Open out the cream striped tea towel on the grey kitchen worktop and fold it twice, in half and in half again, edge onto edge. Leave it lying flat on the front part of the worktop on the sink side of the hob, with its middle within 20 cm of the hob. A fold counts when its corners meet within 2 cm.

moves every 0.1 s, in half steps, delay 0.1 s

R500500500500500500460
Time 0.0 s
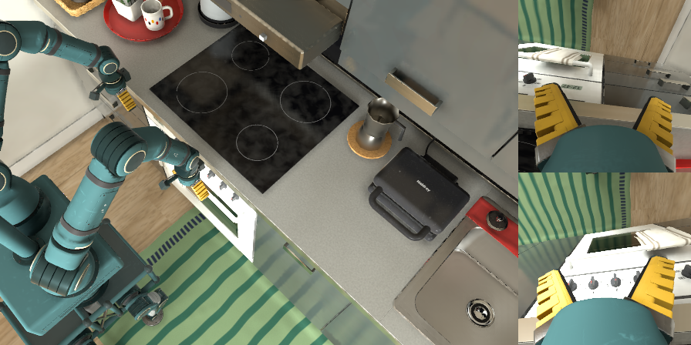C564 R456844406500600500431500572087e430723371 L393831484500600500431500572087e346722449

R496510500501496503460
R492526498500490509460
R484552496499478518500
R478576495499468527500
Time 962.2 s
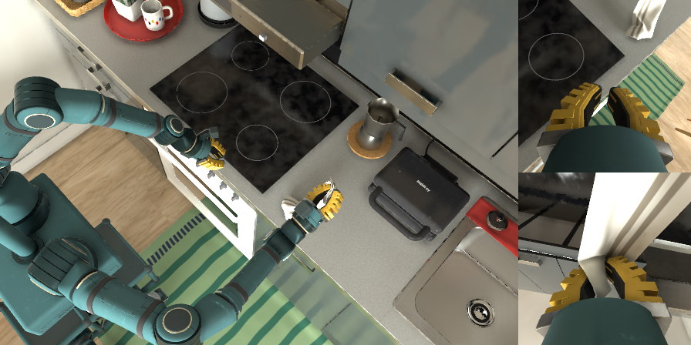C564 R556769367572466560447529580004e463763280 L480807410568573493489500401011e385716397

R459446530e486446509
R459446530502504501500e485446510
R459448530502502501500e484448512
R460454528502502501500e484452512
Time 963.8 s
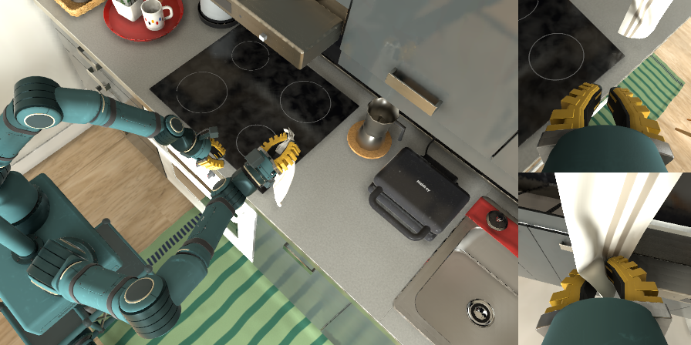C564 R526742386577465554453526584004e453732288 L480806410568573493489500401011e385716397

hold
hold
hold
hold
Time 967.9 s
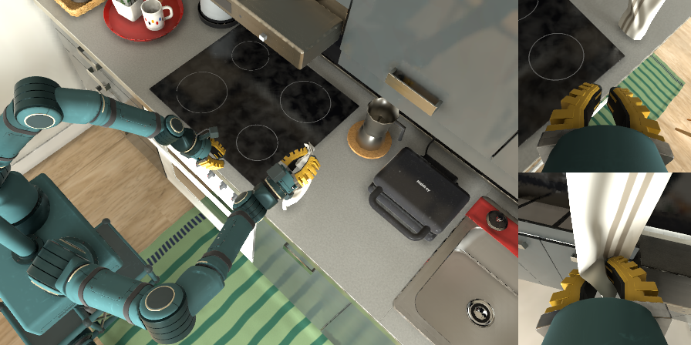C564 R541753380577465553454526585004e460744287 L480807410568573493489500401011e385716397

R541532470500496500500e509536487
R538534471500494500500e508536486
R533532472
R527526478500496500500
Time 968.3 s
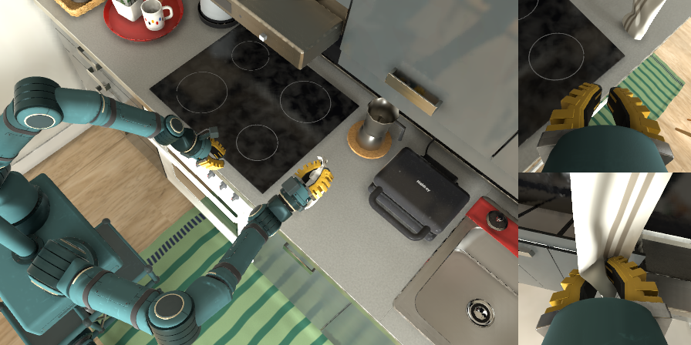C564 R550759375575465556451526583004e462752284 L480807410568573493489500401011e385717397

R517516486
R507508495
hold
R500500500
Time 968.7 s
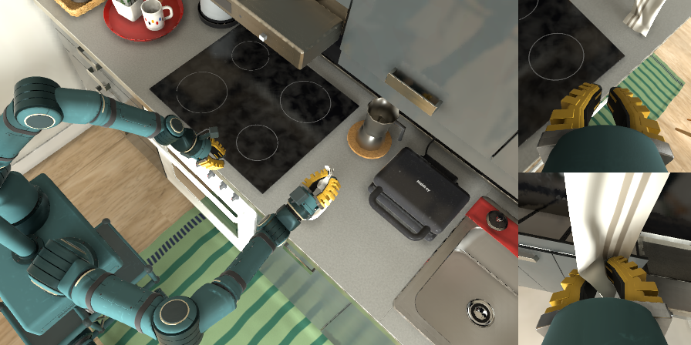C564 R554763371574465557449526582004e463757283 L480807410568573493489500401011e385716397

hold
hold
hold
hold
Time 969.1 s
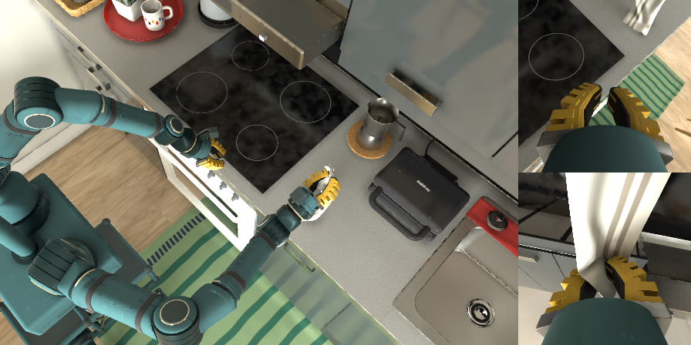C564 R554763371574465557449526582004e463757283 L480807410568573493489500401011e385716397

hold
hold
R495498504
R489496508
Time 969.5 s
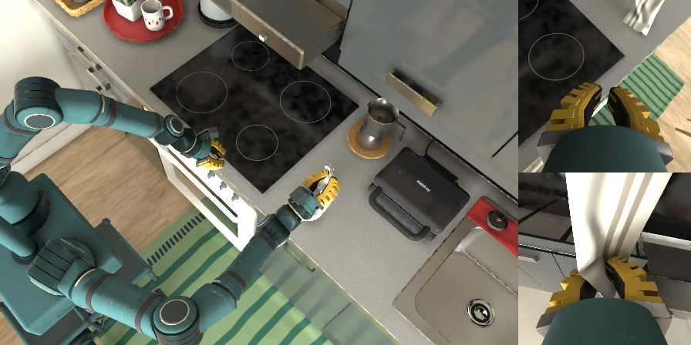C564 R554763371574465557449526582004e463757283 L480807410568573493489500401011e385716397

R478490511500502500500
R469486515
R465484520500504500500
R465486520e492470507
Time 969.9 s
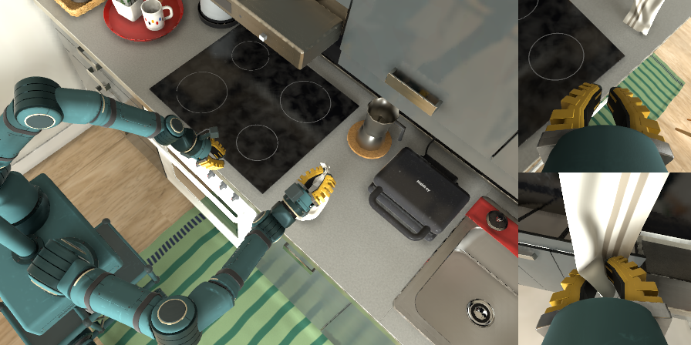C564 R550762373575465556450526583004e462754283 L480807410568573493489500401011e385716397

R464486521500502500500e491468509
R464490521500502500500
R461496522
R461498522500502500500
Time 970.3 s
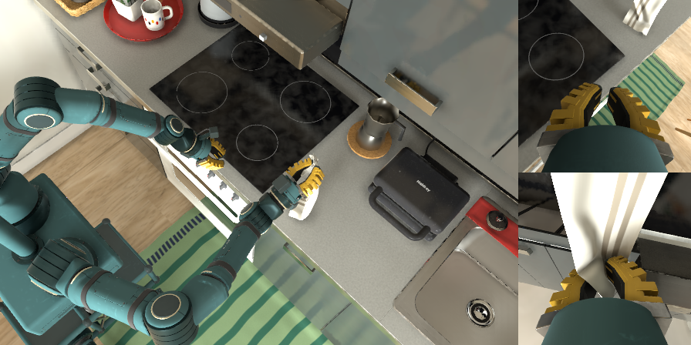C564 R542759378576465555452526584004e461749284 L480807410568573493489500401011e385717397

R461498522
R463500523500502500500e499484511
R466506520e501488512
R472512519
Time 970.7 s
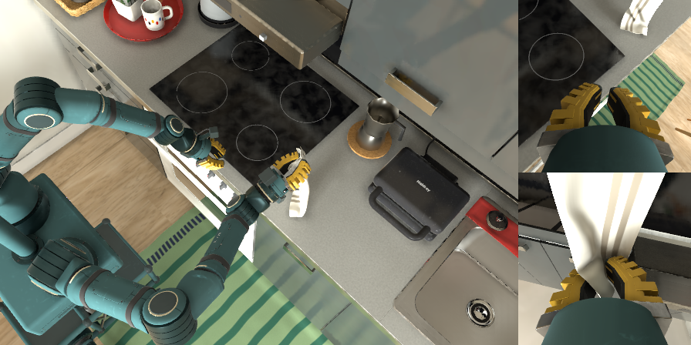C564 R534759382577465554453526584004e460746285 L480807410568573493489500401011e385716397

R480522512
R490528506
R497526501
R500520500
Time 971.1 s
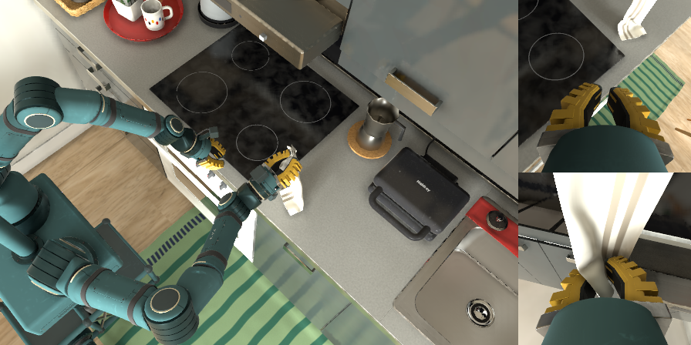C564 R530763385577465554453526584004e461747287 L480807410568573493489500401011e385716397

R500510500
hold
hold
hold
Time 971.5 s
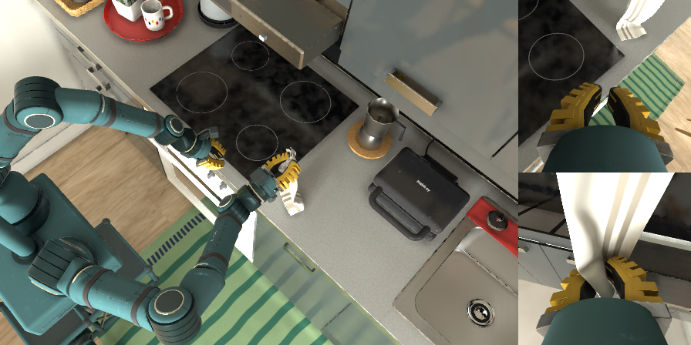C564 R530765385577465554453526584004e462750286 L480807410568573493489500401011e385716397

hold
hold
hold
hold
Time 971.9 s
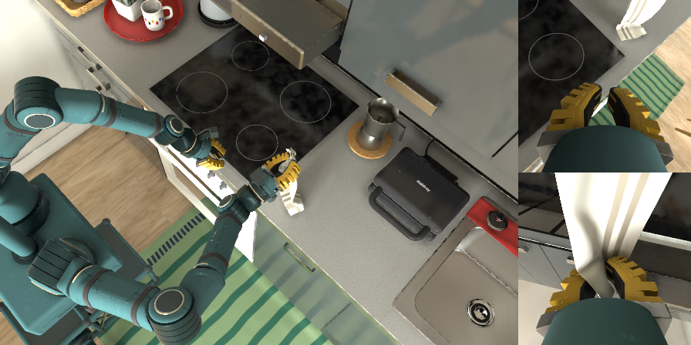C564 R530765385577465554453526584004e462750286 L480807410568573493489500401011e385716397

hold
hold
hold
hold
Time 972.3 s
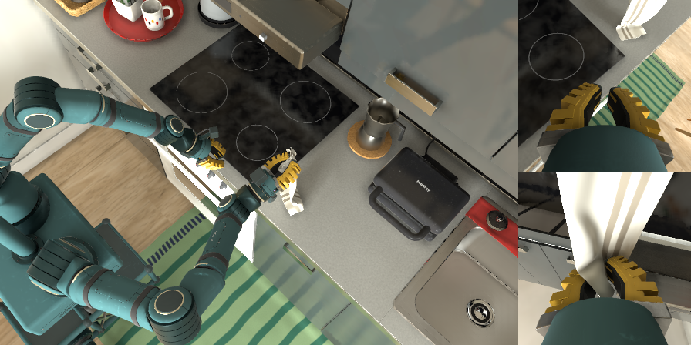C564 R530765385577465554453526584004e462750286 L480807410568573493489500401011e385716397

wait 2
Re505528487
Re510554478
Re510566473
Re508564477
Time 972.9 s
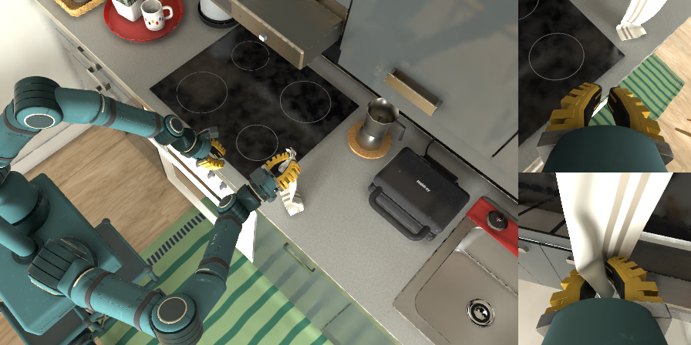C564 R530765385577465553453526584004e463755284 L480807410568573493489500401011e385716397

Re508568481
Re508570486
R500498500e505550491
R500494500e502524496
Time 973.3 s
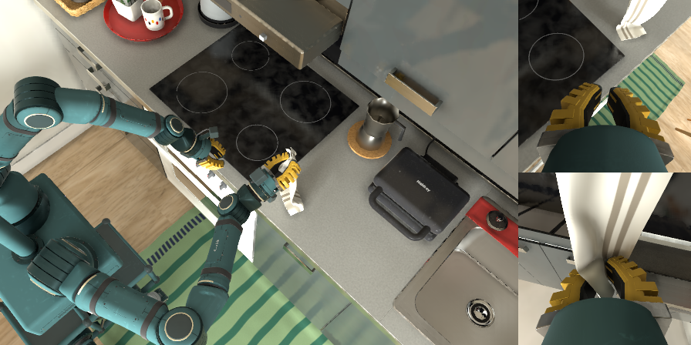C564 R530765385577466553453526584004e465768280 L480806410568573493489500401011e385716397

R499488502e500500500
R500482500e497484501
R499474502e498480504
R497470501e496476503
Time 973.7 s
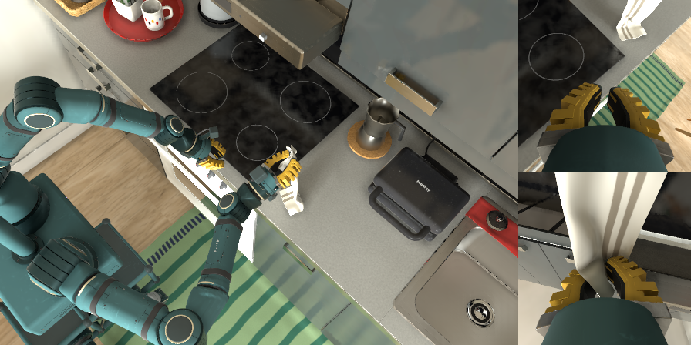C564 R530762385577465554453526584004e465770279 L480807410568573493489500401011e385716397

R496464503
R496462503
R495462504
R493466505500502500500
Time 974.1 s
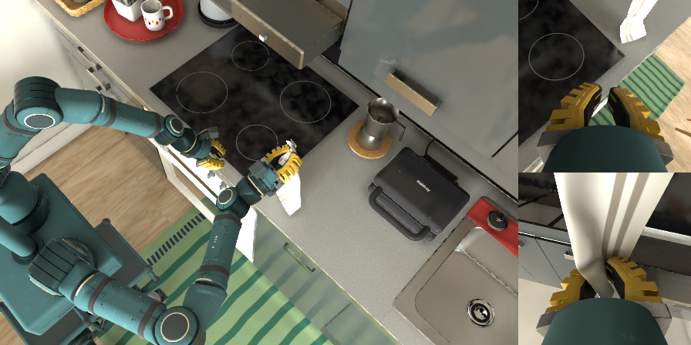C564 R529755385577465554453526584004e464765280 L480807410568573493489500401011e385716397

R488470509
R483474511
R478480515
R474486518
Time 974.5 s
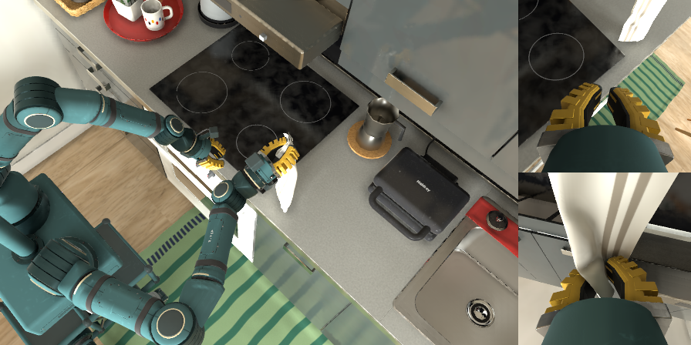C564 R526749387577465553454526585004e463759281 L480807410568573493489500401011e385716397

R473490520e498472512
R478492515e491450518
R481498519500498500500e474400536
R482496513e457370550
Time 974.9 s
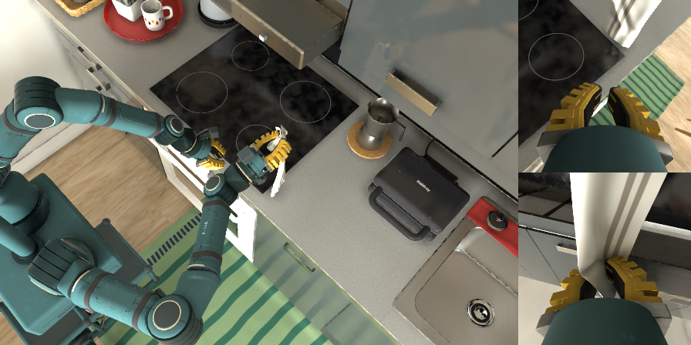C564 R521747391577465553454526585004e462753283 L480807410568573493489500401011e385716397

R482490508e457390545
R486490506501500498500e474438531
R491498504e491478516
R495500504
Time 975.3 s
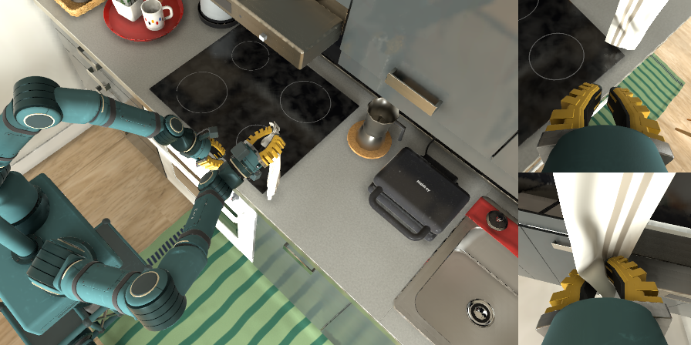C564 R518746393576464554453526584004e455733292 L480807410568573493489500401011e385716397

hold
hold
hold
hold
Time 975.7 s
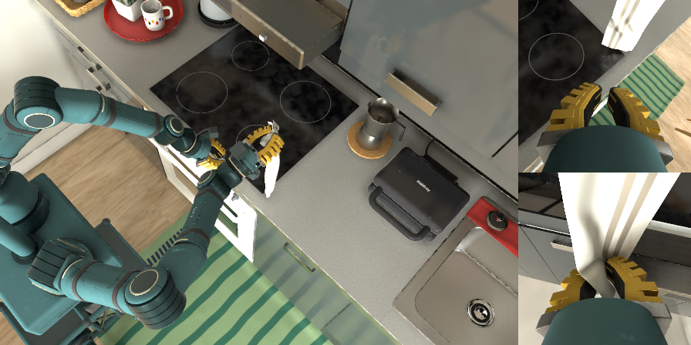C564 R517746393576464554453526584004e455732292 L480807410568573493489500401011e385716397

hold
hold
hold
hold
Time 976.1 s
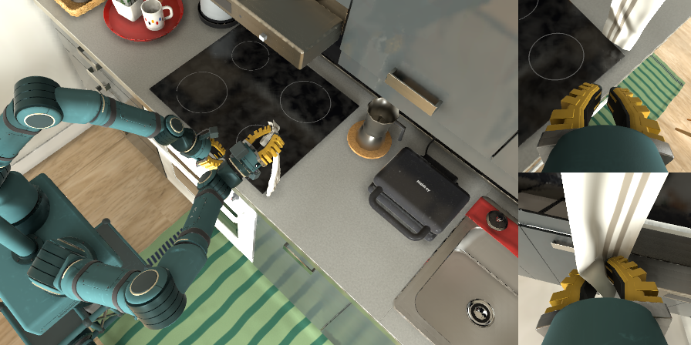C564 R517746393576464554453526584004e455732292 L480807410568573493489500401011e385716397

hold
hold
hold
hold
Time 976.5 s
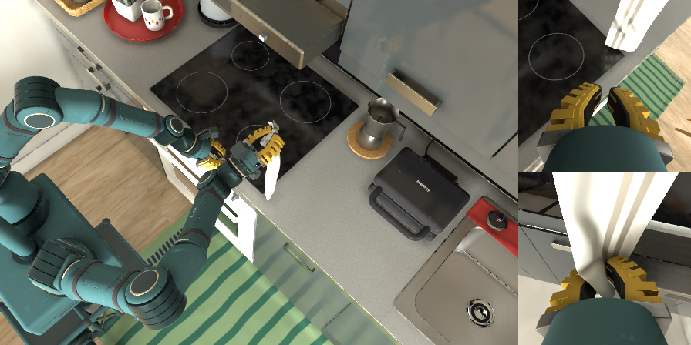C564 R517746393576464554453526584004e455732292 L480807410568573493489500401011e385716397

hold
hold
hold
hold
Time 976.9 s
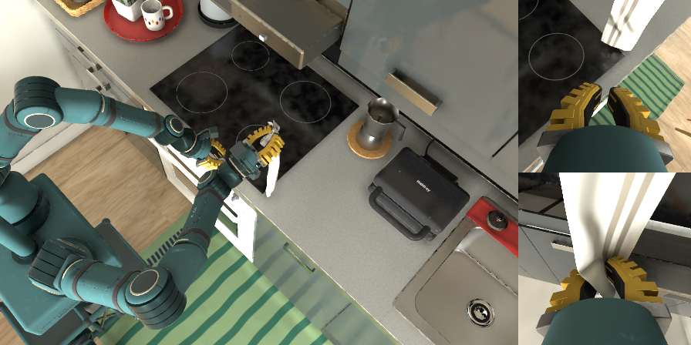C564 R517746393576464554453526584004e455732292 L480807410568573493489500401011e385716397

hold
hold
hold
hold
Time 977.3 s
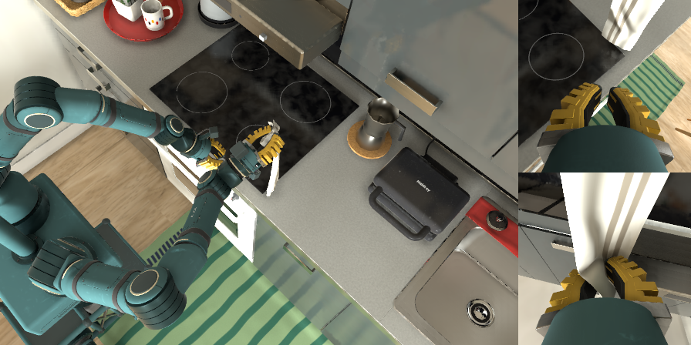C564 R517746393576464554453526584004e455732292 L480807410568573493489500401011e385716397

hold
hold
hold
hold
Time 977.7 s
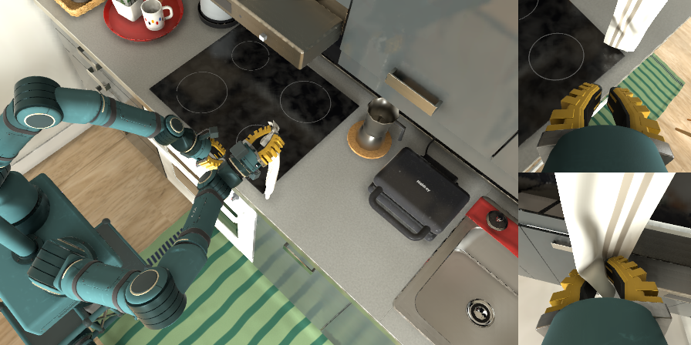C564 R517746393576464554453526584004e455732292 L480807410568573493489500401011e385716397

hold
R505504498
R514508496499498502500
R526516489499496502500
R539520482
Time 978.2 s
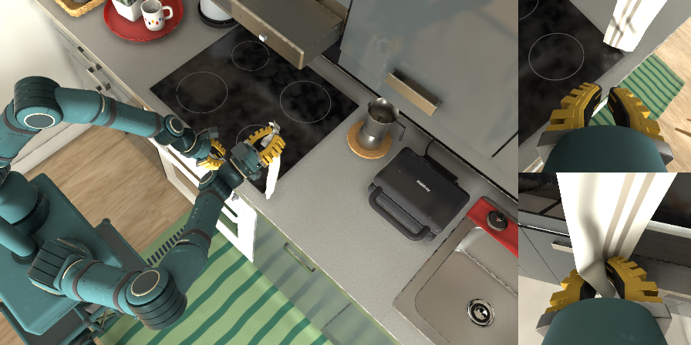C564 R519747393576465554452526584004e455733292 L480807410568573493489500401011e385716397

R548522478e512526491
R553522478e513526493
R551522477e513528493
R549526476
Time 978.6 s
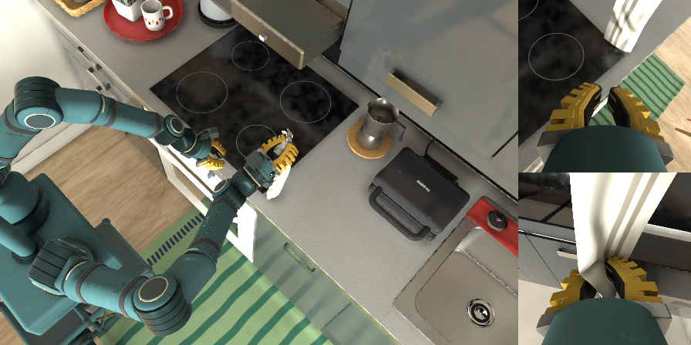C564 R528751389576465555451526583004e458738290 L480807410568573493489500401011e385717397

R546530473
R543534471
R539538469
R535536469500498500500e509532487
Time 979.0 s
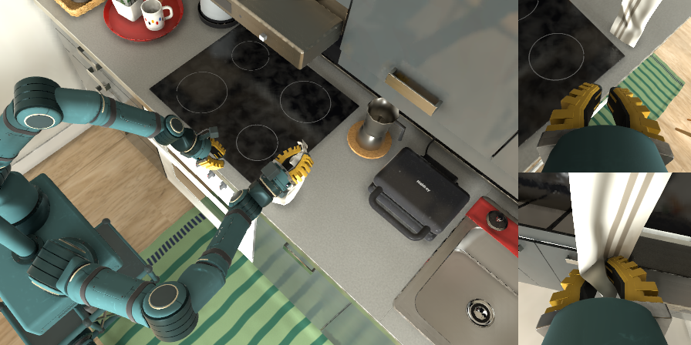C564 R538757384576465555451526583004e461746288 L480807410568573493489500401011e385717397

R533540468e508530486
R529542468500498500500e507536483
R527546467500496500500e505538482
R524546468
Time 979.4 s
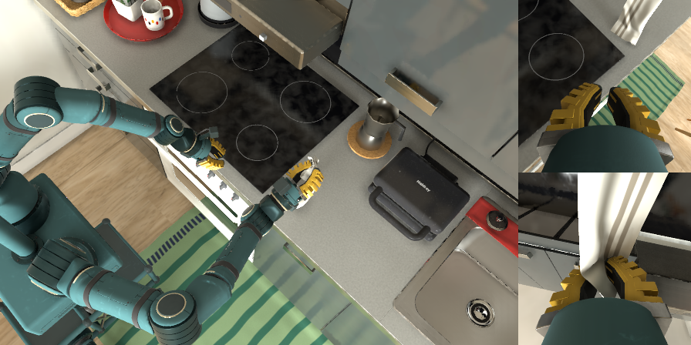C564 R544765377575465556450526583004e463753284 L480807410568573493490500401011e385716397

R522546467500496500500
R521546466
R522544467500496500500
R521542470500496500500e503530490
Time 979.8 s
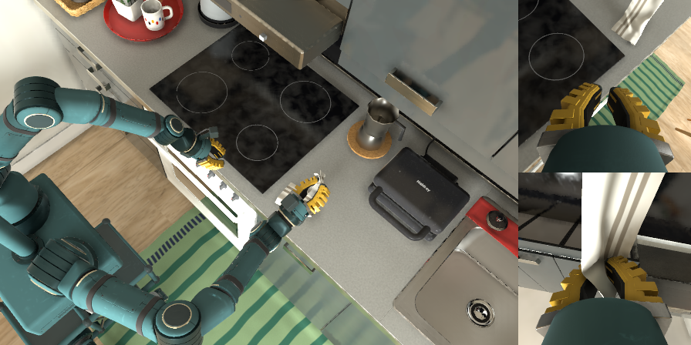C564 R549775371574465558448526581004e464761281 L480807410568573493489500401011e385717397

R515532476
R508520486500498500500
R504510493
hold
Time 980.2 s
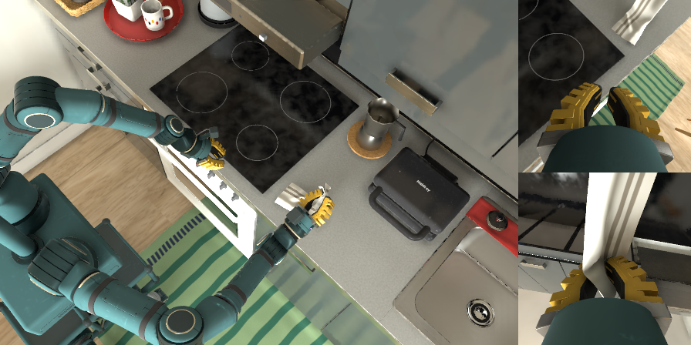C564 R553782366572465560446526580004e464766279 L480807410568573493489500401011e385716397

hold
hold
hold
hold
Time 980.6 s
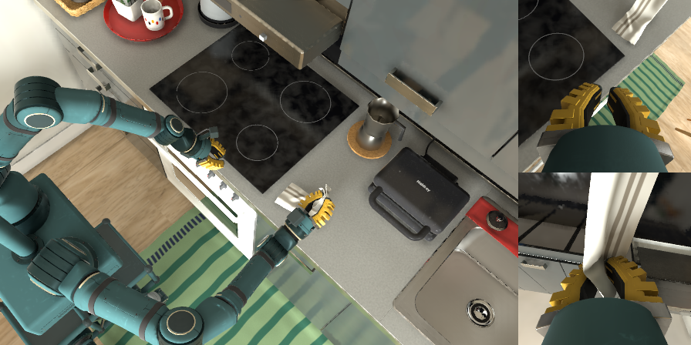C564 R553782365572465560446526580004e464767279 L480807410568573493489500401011e385716397

hold
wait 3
L509502496500500500496
L519506490
L535512482
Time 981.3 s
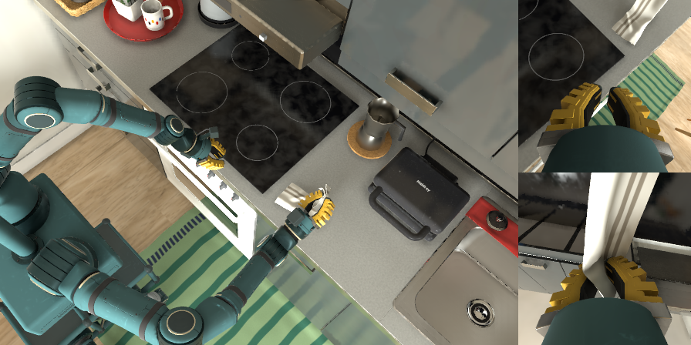C564 R553782365572465560446526580004e464767279 L481807409568573493489500401011e385717397

L547516475
L556518471
L559518470
L560518469
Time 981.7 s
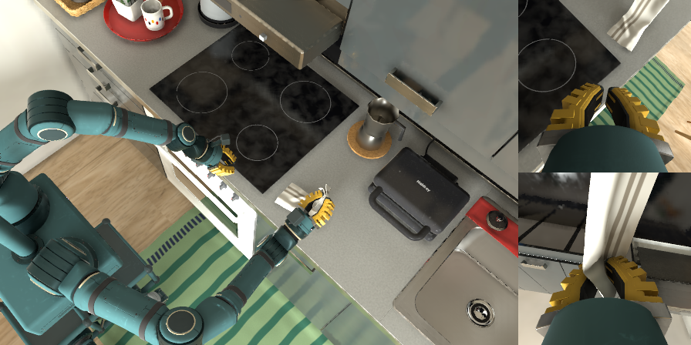C564 R553782365572465560446526580004e464767279 L490810405568573493489500401007e392723391

L560518469
L560520469
L562520470
L561520471
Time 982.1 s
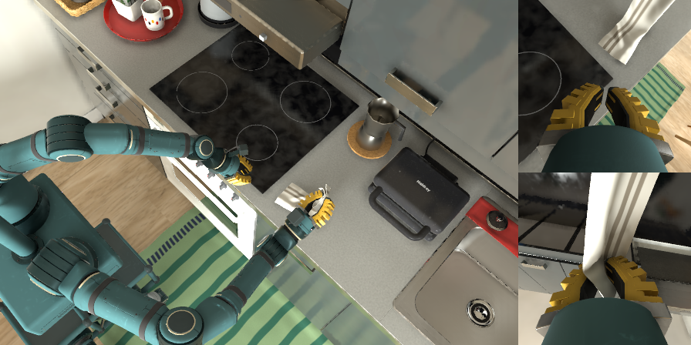C564 R553782365572465560446526580004e464767279 L502814399568573493489500401007e400734382

L559520470
L558522472
L561524471
L558526472
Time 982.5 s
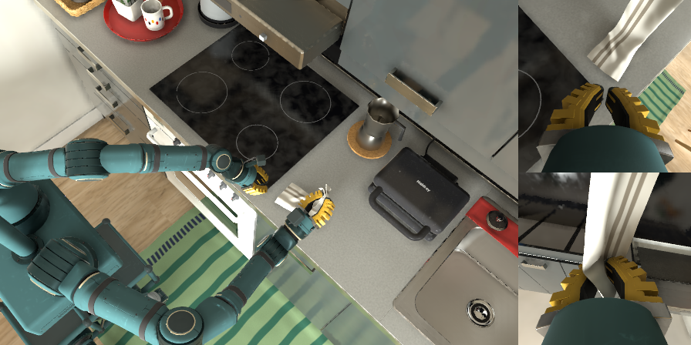C564 R553782365572465560446526580004e464767279 L514818393568573493489500401007e407748376

L552524476
L539518482
L526514489
L514506496
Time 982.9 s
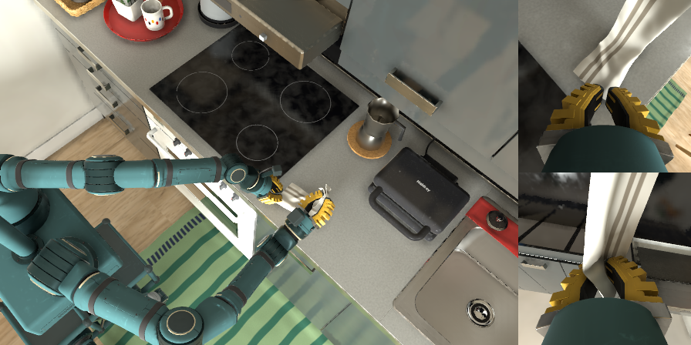C564 R553782365572465560446526580004e464767279 L525823388567574493490501401007e412765376

hold
L501498498
hold
hold
